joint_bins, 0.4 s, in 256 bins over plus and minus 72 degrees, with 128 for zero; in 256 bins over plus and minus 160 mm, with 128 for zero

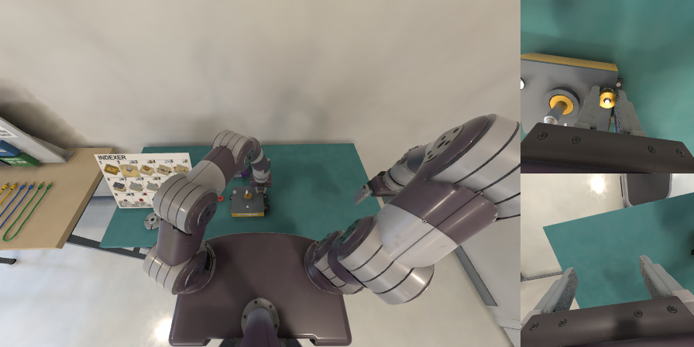R joints 45 -6 33 113 0 40 -45, 266 -393 305, 0 0 -100, 0 100 0, 94. L joints -28 39 43 72 0 25 -153, 423 -6 82, 1 0 -100, -3 -100 0, 25. Torso joints 865. Base. Head 0 57. Camera 12 -2 868, 54 0 -84, 0 -100 0

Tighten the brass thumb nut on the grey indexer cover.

128 128 128 128 128 128 128 255 128 128 128 128 128 128 127 108 128 128 128 128 128 128
